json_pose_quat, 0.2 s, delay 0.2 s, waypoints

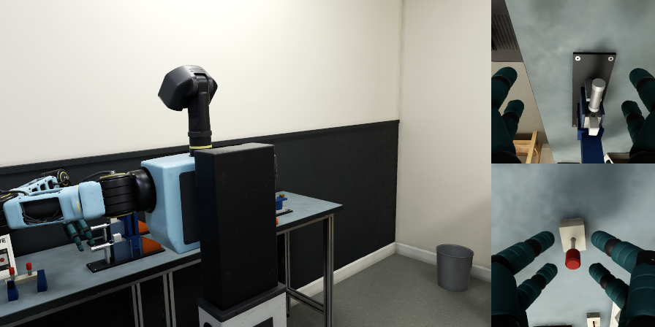R 570 -162 99, -2 -9 -100, 99 -11 -1, 33, tips 19 -25 131, 19 25 131, -19 24 131, -19 -25 131. L 478 231 131, 0 -26 -97, 100 0 0, 105, tips 19 60 131, 19 -60 131, -19 -60 131, -19 60 131. Base. Camera -825 547 579, 77 -62 -17, -63 -78 -4
{"right": {"position": [0.570, -0.162, 0.099], "rotation": [0.029, 0.744, 0.667, -0.038], "gripper": 0.033, "thumb": [0.019, -0.025, 0.131], "index": [0.019, 0.025, 0.131], "middle": [-0.019, 0.024, 0.131], "ring": [-0.019, -0.025, 0.131]}, "left": {"position": [0.478, 0.231, 0.131], "rotation": [0.092, 0.701, 0.702, -0.092], "gripper": 0.105, "thumb": [0.019, 0.060, 0.131], "index": [0.019, -0.060, 0.131], "middle": [-0.019, -0.060, 0.131], "ring": [-0.019, 0.060, 0.131]}, "base": [0.000, 0.000, 0.000]}

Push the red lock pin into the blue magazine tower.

{"right": {"position": [0.570, -0.162, 0.085], "rotation": [0.024, 0.747, 0.664, -0.034], "thumb": [0.019, -0.024, 0.131], "index": [0.019, 0.026, 0.131], "middle": [-0.019, 0.026, 0.132], "ring": [-0.019, -0.025, 0.132]}, "left": {"position": [0.478, 0.232, 0.131], "gripper": 0.103}}
